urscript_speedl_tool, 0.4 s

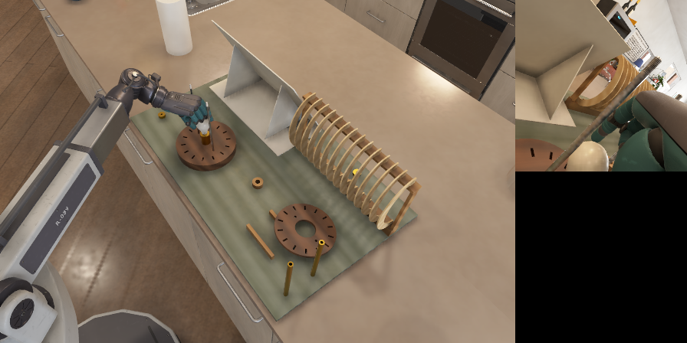R -168 860 839, 41 91 -6, 91 -41 -11, 24, tips 7 15 122, 23 72 123, 7 36 82, -8 31 76, -18 33 67. Base. Camera 1918, 0 80 60, 100 0 0

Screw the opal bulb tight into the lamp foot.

speedl(in_tool([0.000, 0.000, 0.000, 0.00, 0.00, 0.00]), a=5)
rq_move(255)
set_thumb([0.003, 0.031, 0.000])
set_index([0.000, -0.032, -0.002])
set_middle([0.000, 0.000, 0.000])
set_ring([0.000, 0.000, 0.000])
set_little([0.000, 0.000, 0.000])
set_base([0.000, 0.000, 0.000])
